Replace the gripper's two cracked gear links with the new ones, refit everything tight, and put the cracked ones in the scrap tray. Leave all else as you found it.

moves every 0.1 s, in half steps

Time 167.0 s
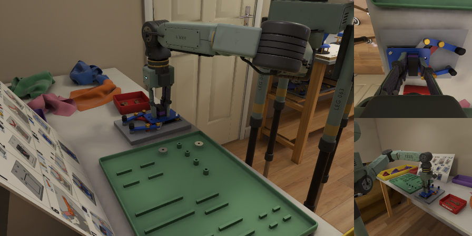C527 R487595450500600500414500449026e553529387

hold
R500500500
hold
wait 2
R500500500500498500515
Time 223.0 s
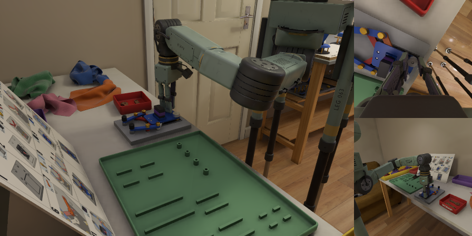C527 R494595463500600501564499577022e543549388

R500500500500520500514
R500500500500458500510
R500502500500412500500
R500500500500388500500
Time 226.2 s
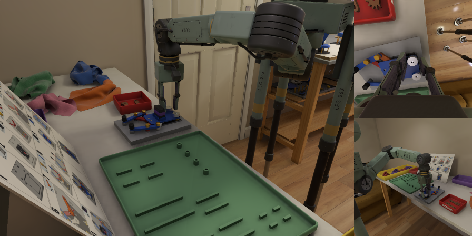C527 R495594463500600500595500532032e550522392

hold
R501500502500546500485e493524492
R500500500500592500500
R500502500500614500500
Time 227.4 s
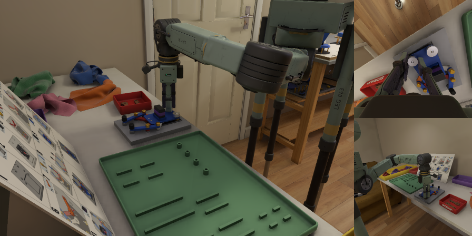C527 R495595463500600500490500400022e546540388

R501502502500616500500
R501502502500616500500
R501502502500616500500
R501502502500616500500
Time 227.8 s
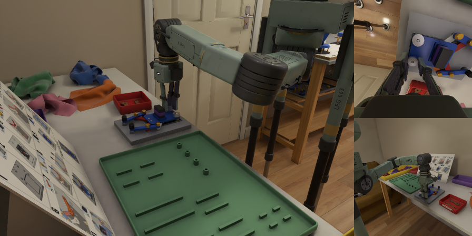C527 R495595463500600500420500440022e544546388

R501502502500618500500e497504503
R500500503500616500500e500494500
R498500501500616500500
R500500503501616502500
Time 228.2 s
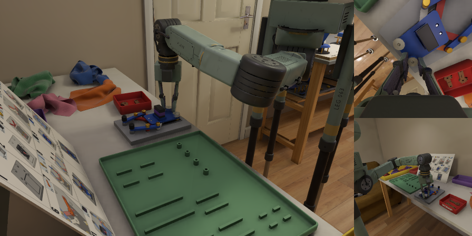C527 R495595463500600500402500519022e544547388

R501502502501618502500e503500497
R501502502501618502500e506486498
R500502500501616502500
R500502500501618502500
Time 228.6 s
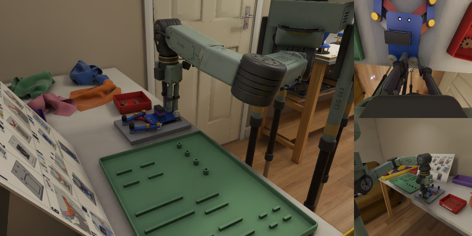C527 R495595463500600501449499586022e544547388

R500502500501616502500e502502499
R500502500501616502500e506488498
R500502500500616503500
R500502500501614502500
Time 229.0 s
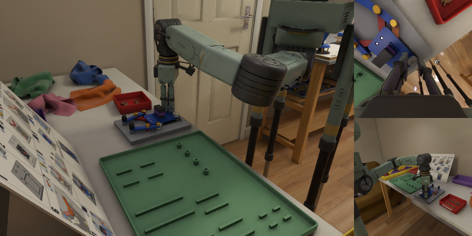C527 R495595463500600501529499596022e544547388

R500502500500610500500
R500502500500570500500
R500502500500520500515
R500500500500458500511
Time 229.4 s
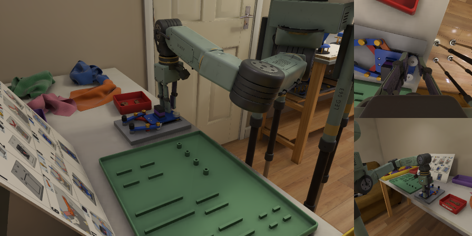C527 R495595463500600501572499569024e543550388

R500500500500410500500
R500498500500388500500
R500500500500384500500
R499500498500382500500
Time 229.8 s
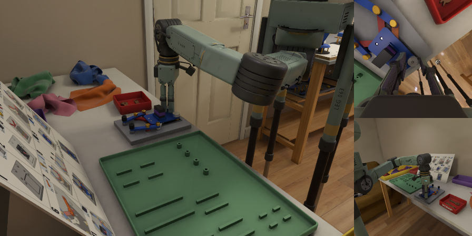C527 R495595463500600500509500600033e544545388

R499500498502382499500
R499500498502382499500
R500500500500384500500
R500500500500386500500
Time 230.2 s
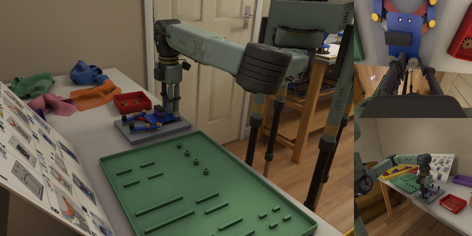C527 R495595463500600501433499574033e546539388

R500498500500382500500
R502500499502382499500
R502500499502382499500
R502500499500382500500
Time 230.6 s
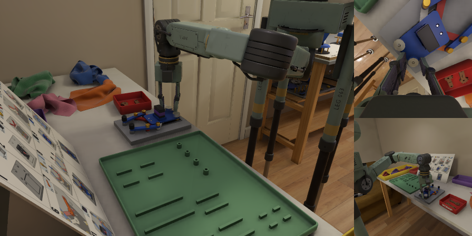C527 R495595463500600501400500499033e548532389

R499500498500382500500
R500500500500384500500e505478506
R500500500500386500500e499504498
R500500500502384499500
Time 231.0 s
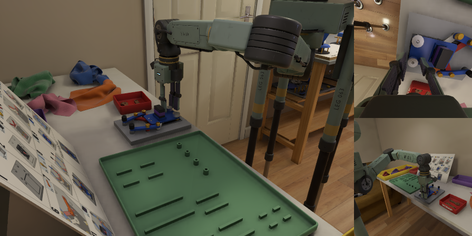C527 R495595463500600500433500425033e549528390

R500500500502382499500e500500500
R500498500500382500500e500502500
R500500500500384500500e500502500
R500500500499386498500e497504500
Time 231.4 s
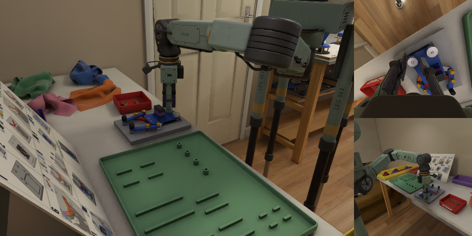C527 R495595463500600500511501401033e549527390

R500500500500384497500
R501500502500382500500e500500500
R502502499500382500500e502502499
R501502502500384500500e501492502
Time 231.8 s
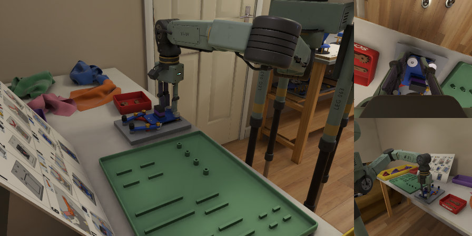C527 R495595463500600500581500442033e549528390

R500500500500384500500e500500500
R501500502500384500500e500500500
R500500500502390499500
R500500500502430499500
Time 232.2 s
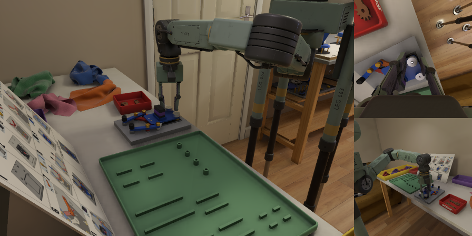C527 R495595463500600501598500520033e549526391

R500498500500472500500
hold
hold
R500502500500548500485
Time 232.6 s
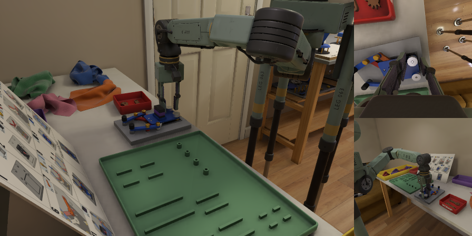C527 R495595463500600501595500532033e550524391

R500502500500594500500
R499502498500614500500e491542489
R499500498500614500500
R502500499500618500492
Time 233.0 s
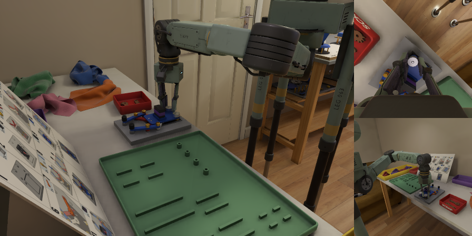C527 R495595463500600501592500460022e548531389

R501500502500618500500e490536495
R501498502500618500500
R503498500500616500504
R503498500500614500500
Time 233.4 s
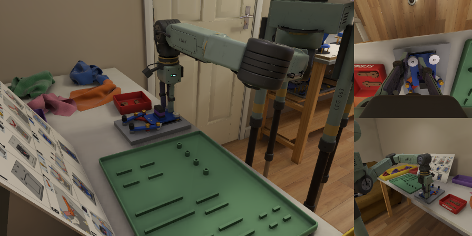C527 R495595463500600500531500405022e546538388

R503498500500616500500e493536495
R503498500500618500500
R503498500500616500500
R503500500500616500500
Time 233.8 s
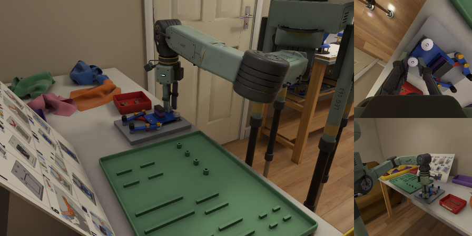C527 R495595463500600501452500412022e545545388

R502500499500618500500
R502500499500618500500
R502500499500618500500e501490502
R502500499500618500500
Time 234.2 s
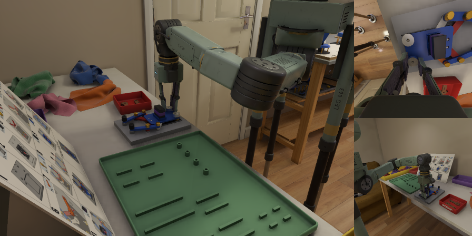C527 R495595463500600501403500477022e544547388

R502500499498618501500
R502500499498618501500
R502502499498618501500e503494497
R502502499500616500500e504484499
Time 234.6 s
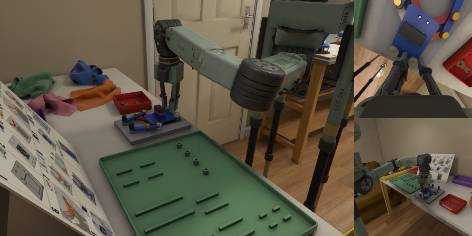C527 R495595463500600501418499558022e544548388

R500502500500616500500
R500502500498616501500
R500500500501618502500e503492500
R498500501501616502500
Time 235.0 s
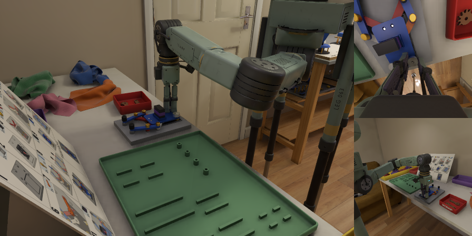C527 R495595463500600501488499599022e544547388

R498498501501616502500
R498500501501616502500
R500500500500610500500
R498500501500568500500
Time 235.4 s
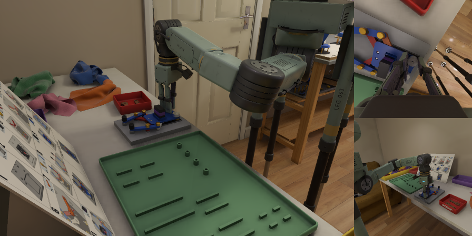C527 R495595463500600500564499577022e543550388

R498500501500522500514
R498500501501458502511
R498500501500410500500
R502500499500386500500
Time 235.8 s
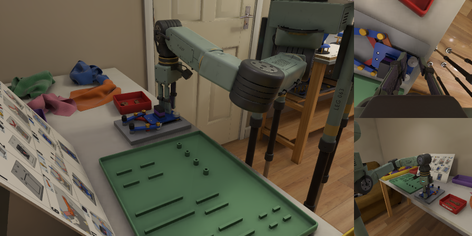C527 R494595463500600501549500587033e543549388

R502500499500382500500
R500500500500382500500
R500500500502384499500
R499498498502384499500
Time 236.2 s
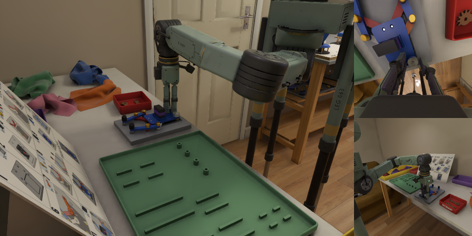C527 R495595463500600500468500595033e545543388

R500500497502382499500
R499500498500384500500
R500500500500384500500
R502498499500386500500
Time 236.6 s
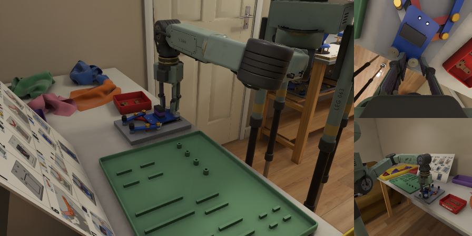C527 R494595463500600501408500540033e546537389

R500500497500384500500
R502502499502382499500
R500502500502382499500
R500500500500382500500
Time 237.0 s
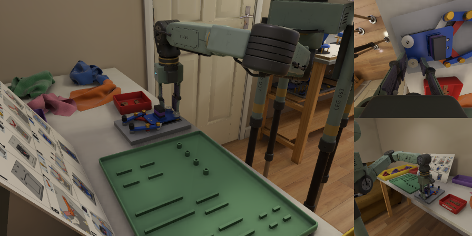C527 R495596463500600501409500459033e548530390

R500498500500382500500e505474506
R502500499500384500500e500500500
R502500499502386499500
R500500500502382499500e499508498
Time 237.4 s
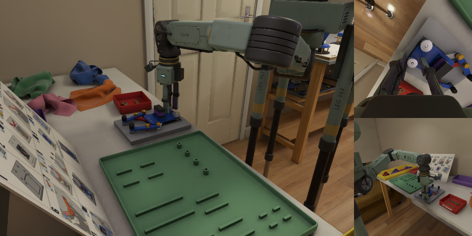C527 R495596463500600501470501405033e549527390

R500498500500384500500e499506498
R501500502500384500500e500500500
R502500499499384498500e500500500
R500500500500384497500
